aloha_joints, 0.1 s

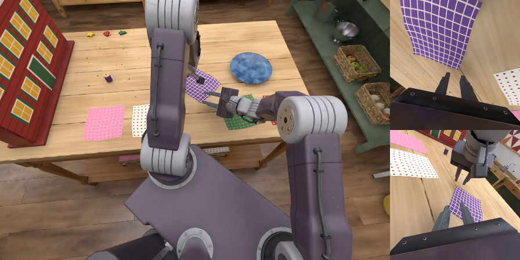R joints -41 58 94 115 41 -18, 386 304 53, 6 85 -53, 70 34 63, 30. L joints 31 36 123 -98 19 155, 377 480 40, 16 48 -86, -98 0 -18, 30. Torso joints 607. Camera -9 43 698, 34 28 -90, 64 -77 0
[0.543, 0.621, 2.140, -1.706, 0.340, 2.713, 0.27, -0.716, 1.012, 1.634, 2.009, 0.723, -0.306, 0.27, 0.607]

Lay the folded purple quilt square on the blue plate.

[0.553, 0.549, 2.127, -1.403, 0.323, 2.298, 0.39, -0.650, 0.928, 1.707, 1.912, 0.747, -0.185, 0.41, 0.607]
